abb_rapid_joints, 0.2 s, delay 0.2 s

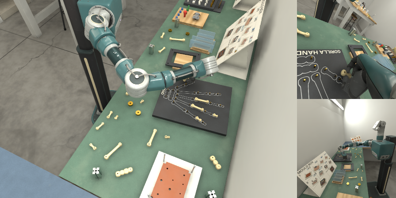R joints 72 48 -72 79 115 -95 -93, 509 -186 38, -2 2 -100, -58 82 2, 1, tips 18 34 106, 19 56 108, 7 44 66, -10 41 59, -21 41 54. Torso joints 655. Base. Camera 439 -959 877, -10 59 -80, 99 16 -1
MoveAbsJ [72.0,47.6,-72.1,79.1,115.4,-95.2,-93.4], vmax, fine, tool0;
g_MoveTo 0.6;
Set_thumb [17.7,34.3,106.3];
Set_index [19.2,55.9,107.8];
Set_middle [6.6,43.8,66.3];
Set_ring [-10.3,40.8,59.2];
Set_little [-21.4,40.5,54.0];
Set_torso [655.4];
Set_base [0.0,0.0,0.0];

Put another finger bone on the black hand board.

MoveAbsJ [72.3,47.6,-73.0,76.8,115.6,-93.3,-93.2], vmax, fine, tool0;
g_MoveTo 0.0;
Set_thumb [17.4,36.1,105.2];
Set_index [19.6,53.2,106.5];
Set_middle [6.6,43.8,66.2];
Set_ring [-10.5,41.1,58.9];
Set_little [-21.0,40.4,54.0];
Set_base [0.0,-0.1,0.0];
